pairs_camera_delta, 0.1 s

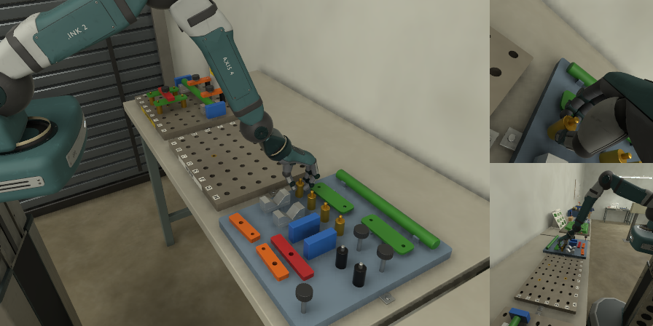R 142 60 1029, 6 84 54, 96 -20 21, 13, tips 15 35 123, 23 63 125, 6 62 125. Base. Camera 1529, -6 -84 -54

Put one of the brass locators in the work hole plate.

position x=+0 y=-8 z=-5 rotation rx=+0.1 ry=-0.2 rz=-0.1 grip=-13 thumb thumb_x=+2 thumb_y=+25 thumb_z=-11 index index_x=-2 index_y=-15 index_z=-6 middle middle_x=-1 middle_y=-13 middle_z=-6
